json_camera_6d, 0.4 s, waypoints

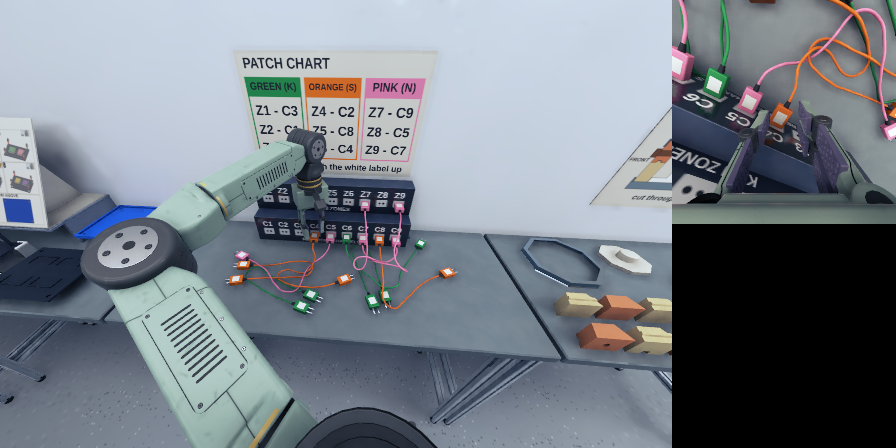R -67 14 663, 0 78 62, -91 26 -33, 36. Base. Camera 1359, 0 -78 -62
{"arm": {"position": [-0.067, 0.014, 0.663], "rotation": [0.419, 0.566, -0.710, -0.908, 0.261, -0.328], "gripper": 0.036}, "base": [0.000, 0.000, 0.000]}

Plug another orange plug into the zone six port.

{"arm": {"position": [-0.060, 0.011, 0.643], "rotation": [0.918, 0.244, -0.314, -0.397, 0.576, -0.715], "gripper": 0.036}, "base": [0.000, 0.000, 0.000]}
